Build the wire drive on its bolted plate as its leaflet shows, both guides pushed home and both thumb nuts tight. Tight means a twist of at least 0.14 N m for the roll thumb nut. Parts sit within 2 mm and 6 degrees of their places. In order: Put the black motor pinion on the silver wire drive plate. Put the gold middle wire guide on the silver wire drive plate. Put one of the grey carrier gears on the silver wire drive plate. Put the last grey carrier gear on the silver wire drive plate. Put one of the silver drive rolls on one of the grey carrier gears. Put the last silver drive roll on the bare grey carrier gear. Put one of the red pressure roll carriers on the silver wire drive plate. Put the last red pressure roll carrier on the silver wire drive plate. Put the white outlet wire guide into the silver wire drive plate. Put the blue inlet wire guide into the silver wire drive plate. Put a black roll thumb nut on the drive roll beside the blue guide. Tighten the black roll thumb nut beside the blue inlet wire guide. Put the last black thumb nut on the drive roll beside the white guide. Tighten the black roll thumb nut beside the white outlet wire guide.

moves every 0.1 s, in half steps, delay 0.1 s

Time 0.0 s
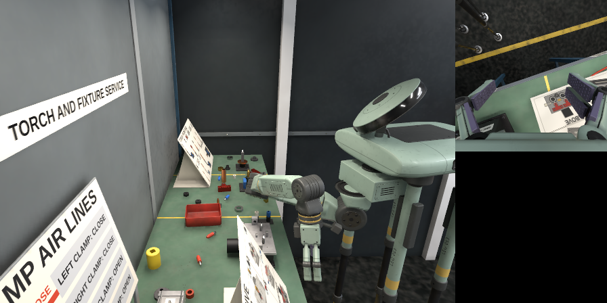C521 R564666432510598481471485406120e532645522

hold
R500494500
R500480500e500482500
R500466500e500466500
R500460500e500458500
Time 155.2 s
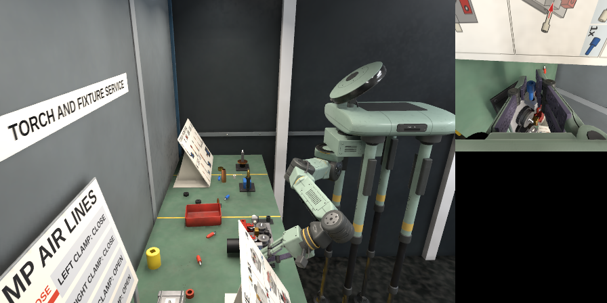C521 R529666441423560519439421502017e570630520

R498500516
hold
hold
R497500508
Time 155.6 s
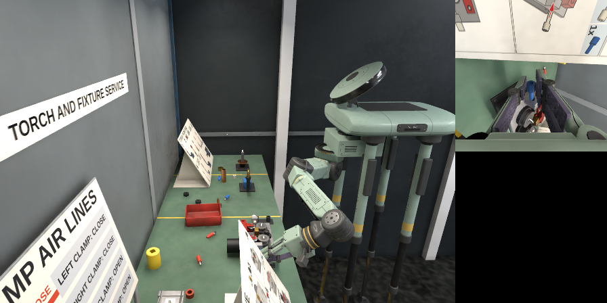C521 R529665441423561518439421502017e569629521

R496500502
R496500500
hold
hold
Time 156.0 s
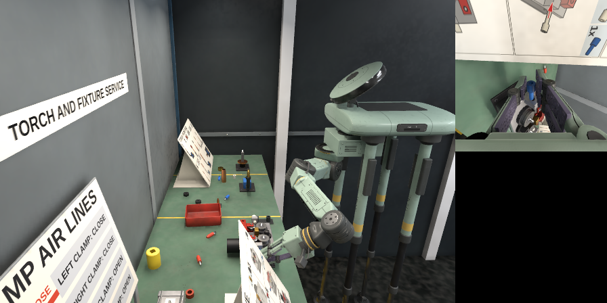C521 R529666441423561520438421503017e571630519

hold
hold
R498498498
R495498495
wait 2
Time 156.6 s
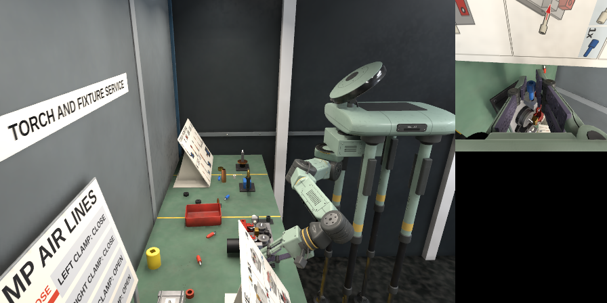C521 R528665441423561521438421502017e572630518

hold
hold
hold
R500500504
R501500510
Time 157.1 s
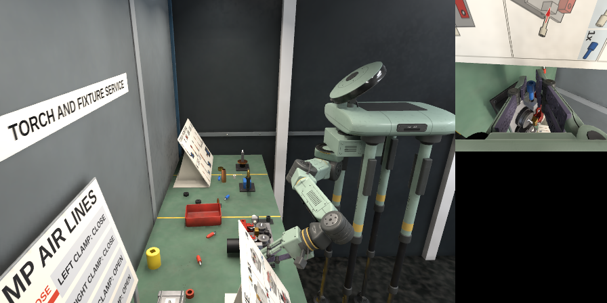C521 R528665441423561521439421502017e572630518

R499500512
R499500512
R499500512
hold
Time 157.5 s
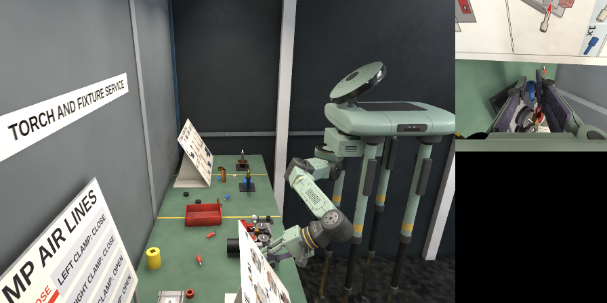C521 R528665441423560519439421502017e570629520

hold
hold
R497500506
R496500500
hold
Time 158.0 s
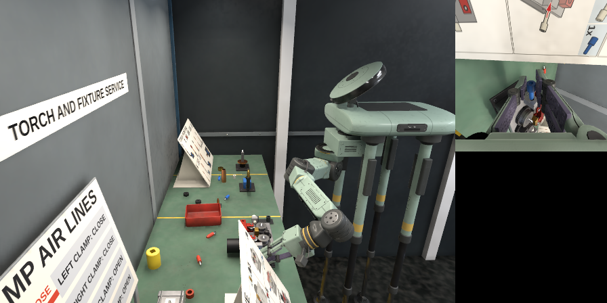C521 R528665441423561520438421502017e570629520

hold
hold
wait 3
R500500504
R501500508
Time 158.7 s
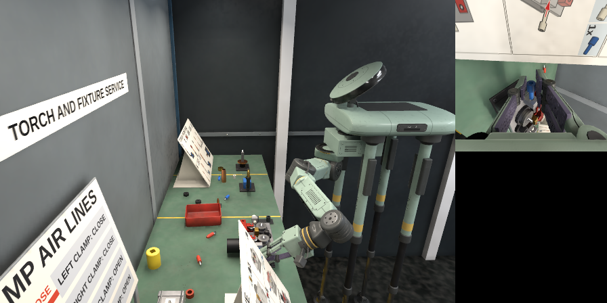C521 R528665442423561521438421503017e571630519

R499500510
R499500508
hold
R500500500
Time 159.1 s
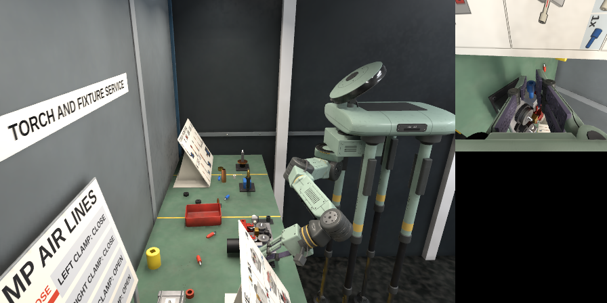C521 R528665443423561521438421502017e569629521

hold
R500500502
R500500514
R501500526
R499500528
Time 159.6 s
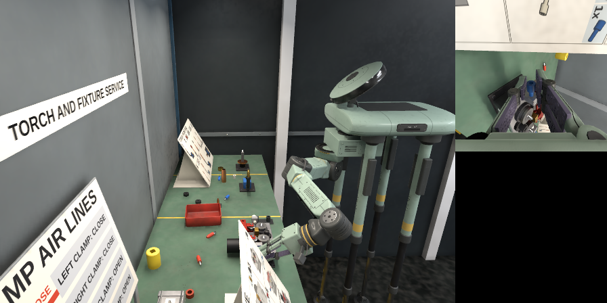C521 R528665445423560521439421502017e568628522

R501500522
R499500512
hold
hold
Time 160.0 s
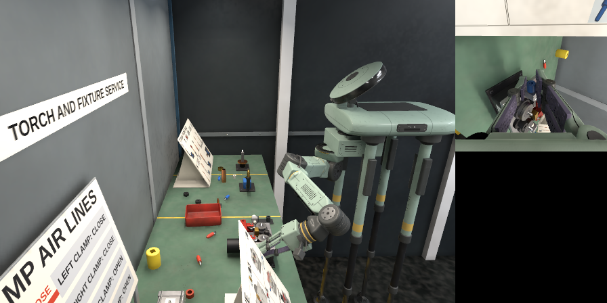C521 R529665448423560520439421502017e564626526

R500500502500502500515
R500500500500502500510
hold
R500500500
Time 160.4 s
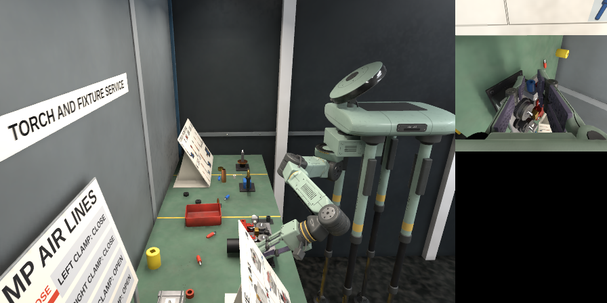C521 R529665449423561520438421503026e564627526

hold
hold
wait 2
R518486500
R536470500500500500527
